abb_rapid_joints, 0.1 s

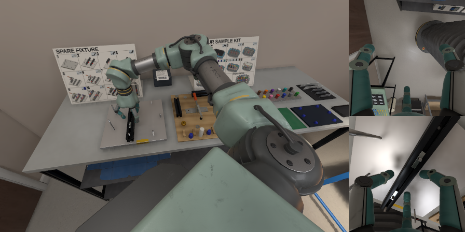R joints 95 35 -109 89 -109 85 -28, 547 -193 53, 1 4 -100, -55 -84 -4, 63, tips 0 -40 147, 34 20 146, -34 20 146. L joints -3 127 24 125 -79 100 -79, 307 333 323, 0 0 -100, 0 -100 0, 142, tips 0 82 147, 71 -41 147, -71 -41 147. Torso joints 381. Base. Head -43 49. Camera 83 -52 553, 48 -45 -75, -68 -74 0
T_ROB_R: MoveAbsJ [95.2,34.5,-108.8,89.2,-109.1,85.3,-28.4], vmax, fine, tool0;
T_ROB_R: g_MoveTo 63.4;
T_ROB_R: Set_thumb [0.0,-40.0,146.7];
T_ROB_R: Set_index [34.2,19.9,146.4];
T_ROB_R: Set_middle [-34.1,20.1,146.4];
T_ROB_L: MoveAbsJ [-2.7,127.3,23.8,125.0,-79.5,99.9,-79.2], vmax, fine, tool0;
T_ROB_L: g_MoveTo 142.1;
T_ROB_L: Set_thumb [0.0,82.0,146.6];
T_ROB_L: Set_index [71.1,-41.0,146.5];
T_ROB_L: Set_middle [-71.1,-41.0,146.5];
Set_torso [380.9];
Set_base [0.0,0.0,0.0];
Set_head [-42.6,48.8];

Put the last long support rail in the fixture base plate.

T_ROB_R: MoveAbsJ [96.5,34.6,-108.7,89.3,-108.6,86.4,-29.0], vmax, fine, tool0;
T_ROB_R: g_MoveTo 63.3;
T_ROB_R: Set_thumb [0.0,-39.9,146.7];
T_ROB_R: Set_index [34.9,19.8,146.3];
T_ROB_R: Set_middle [-34.4,20.4,146.5];
Set_base [0.0,0.1,0.0];
